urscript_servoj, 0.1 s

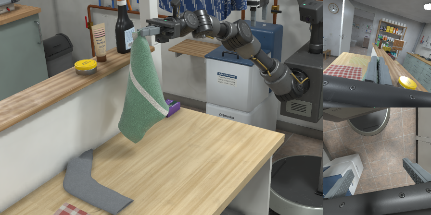R joints 159 -6 -121 67 66 106 -57, 313 51 207, 0 0 -100, 0 100 0, 110. L joints 151 29 84 42 8 9 34, 300 961 411, 13 98 12, 99 -13 0, 5. Torso joints 369. Camera -604 2133 879, 52 -73 -44, -82 -57 -4
servoj([2.7761, -0.1018, -2.1186, 1.1733, 1.1528, 1.8544, -0.9998]) # right
rq_move(0) # right
servoj([2.6381, 0.5118, 1.4672, 0.7357, 0.1360, 0.1497, 0.6020]) # left
rq_move(244) # left
set_torso([0.369])

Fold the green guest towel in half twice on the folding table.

servoj([2.6393, 0.5112, 1.4671, 0.7370, 0.1378, 0.1471, 0.6009]) # left
rq_move(255) # left
